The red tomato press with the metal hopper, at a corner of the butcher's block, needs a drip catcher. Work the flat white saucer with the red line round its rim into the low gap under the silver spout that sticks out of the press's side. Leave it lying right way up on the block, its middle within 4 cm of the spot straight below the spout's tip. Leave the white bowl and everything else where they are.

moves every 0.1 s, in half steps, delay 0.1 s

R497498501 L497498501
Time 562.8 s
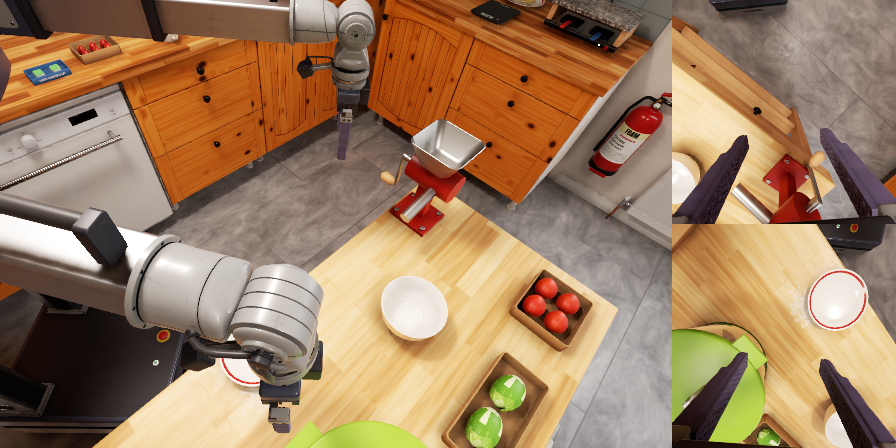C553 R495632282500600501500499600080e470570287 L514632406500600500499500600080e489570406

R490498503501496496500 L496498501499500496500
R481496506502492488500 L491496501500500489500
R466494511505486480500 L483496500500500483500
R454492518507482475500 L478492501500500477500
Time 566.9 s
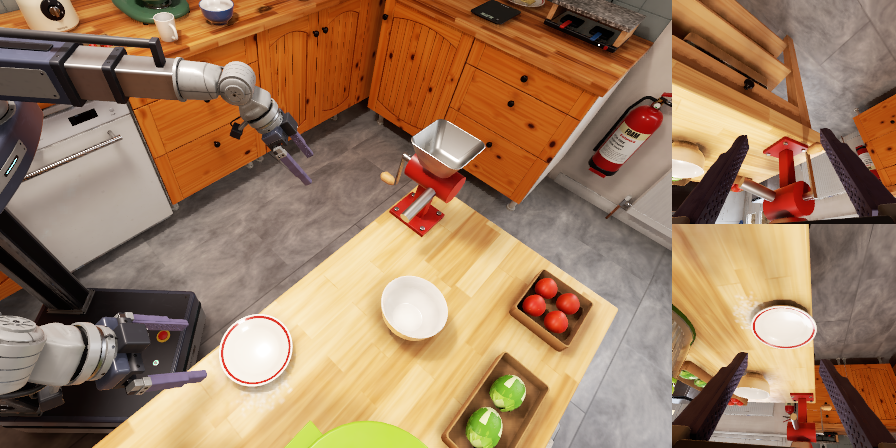C553 R456653300552580531449500586080e401604290 L497655406556583500500500600080e438604406

R500552500e500546500 L500552500e500546500
R498552499e500546500 L499554502e500546500
R497552501e499546502 L499552502e500546500
R499552502e499546502 L500552500e500546500
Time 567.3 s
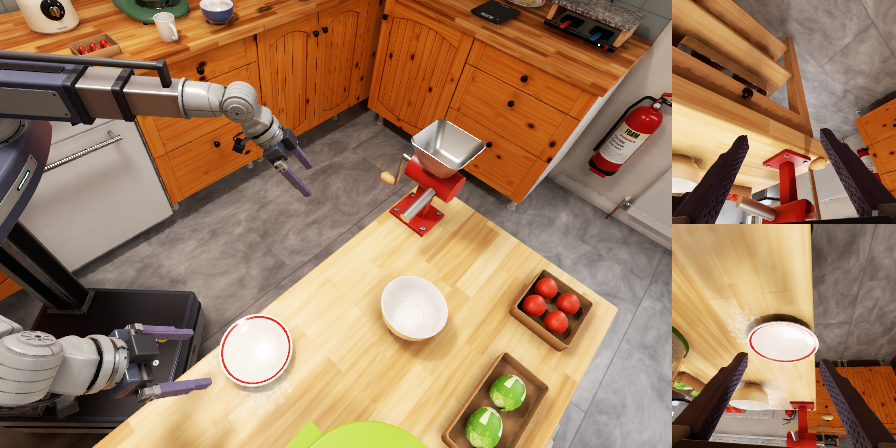C553 R456663300552580531449500586080e401614290 L498665406556583500500500600080e438614406

R500552500e502546501 L500552500e501546498
R500552500e500546500 L500552500e500546500
R500546500e498546499 L497546501e496546499
R500538500e494544498 L498538499e492544499
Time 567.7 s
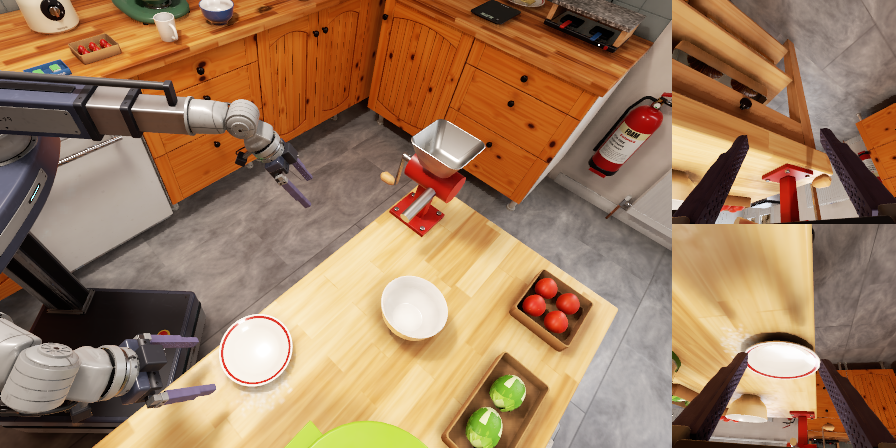C553 R456673300552580531449500586080e401624290 L498675406556583500500500600080e437624406

R500526500e496532499 L500526500e494532500
R500512500e498516499 L500512500e498516499
hold
hold
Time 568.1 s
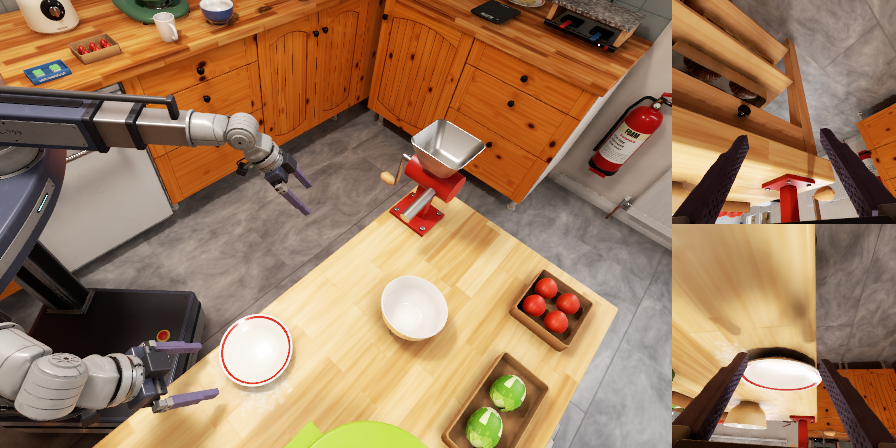C553 R456678300553579532449500586080e400628290 L497680406557582500500500600080e437628406

hold
hold
R508512507495500509500
R519524513490500518500
R527528514488502521500
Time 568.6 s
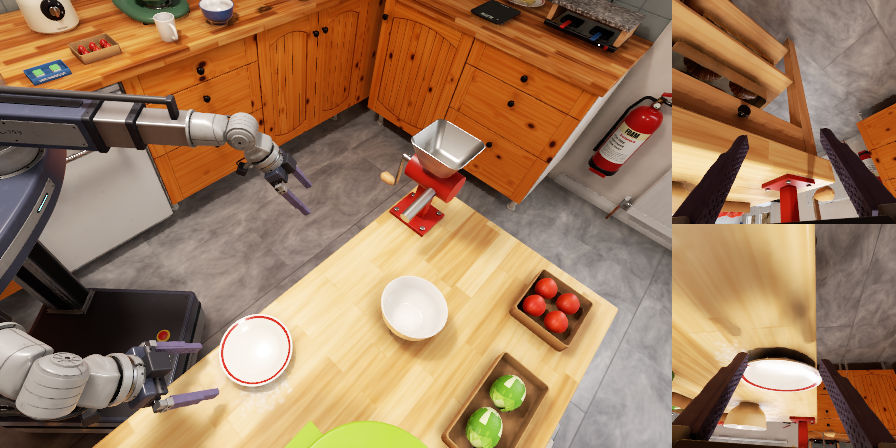C553 R457679300550581530449500586080e405628292 L497680406557582500500500600080e437628406

R527524514489502519500
R528514518493500513500
R532506524
R539500533499500502500
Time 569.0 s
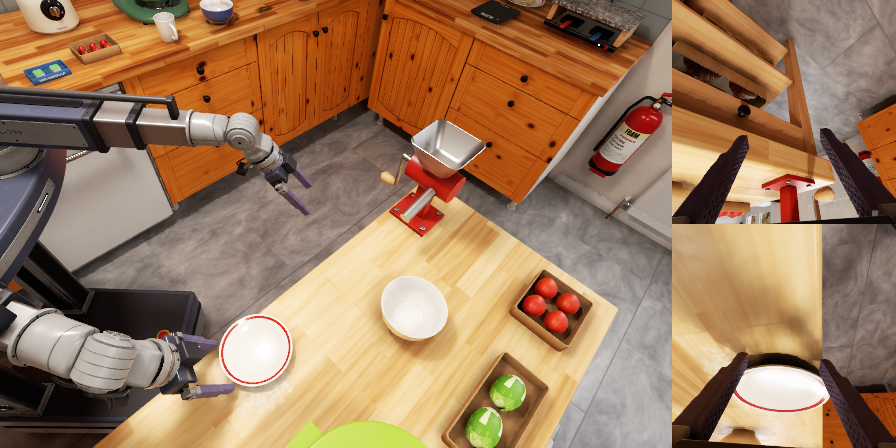C553 R463684304540588524449500586080e415628296 L497680406557582500500500600080e437628406

R547498542
R557498550
R562498552
R564498554
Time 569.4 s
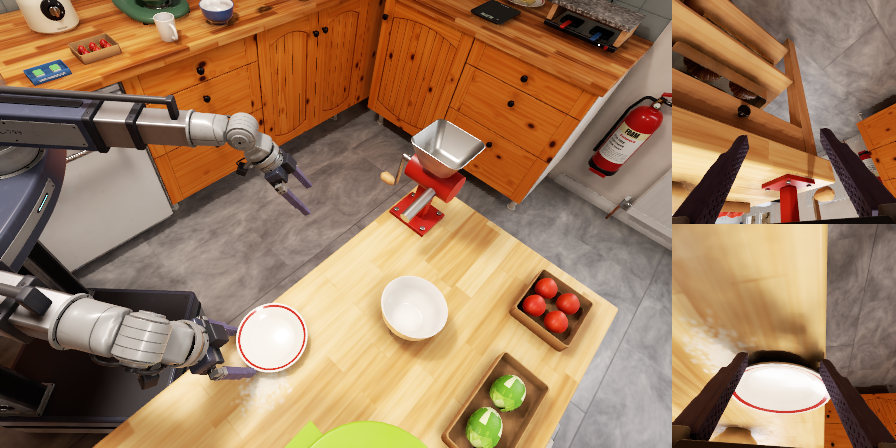C553 R474684313540589523449500586080e426628304 L497680406557582500500500600080e437628406

R563498556
R563496556
R564496554
R559496550
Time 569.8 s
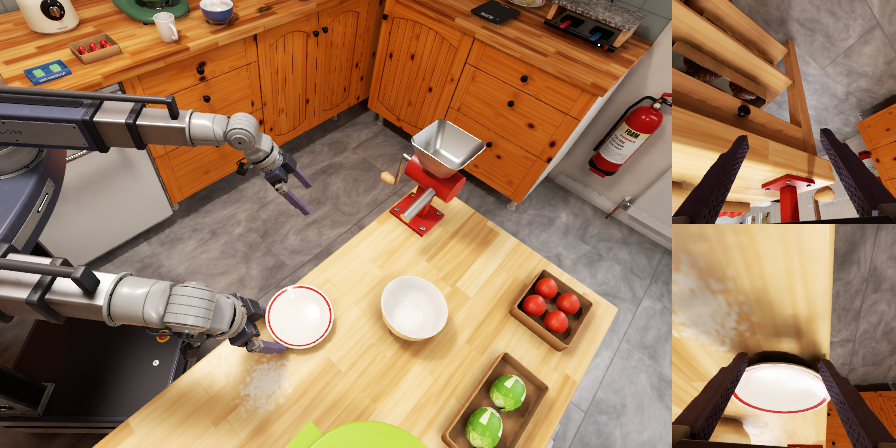C553 R487684324540589523449500586080e438628313 L497680406557582500500500600080e437628406

R550498543
R529498527
R511496510
hold
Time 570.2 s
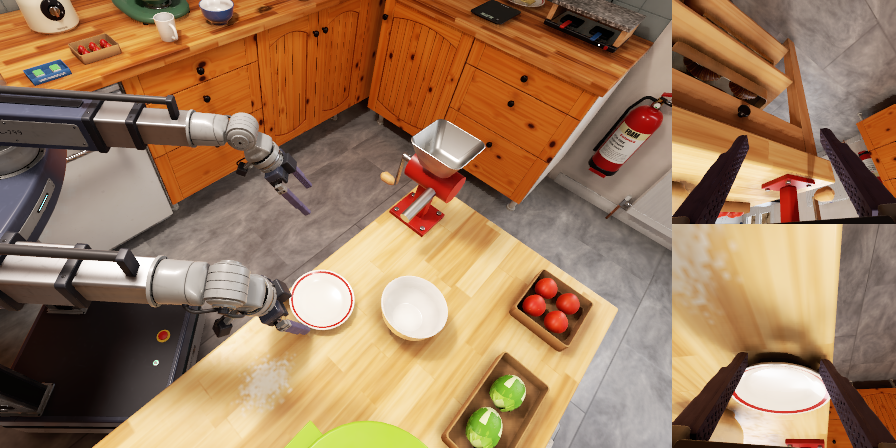C553 R495684332540589523449500586080e445628318 L498680406557582500500500600080e437628406

hold
R519498517
R541498535
R557498548
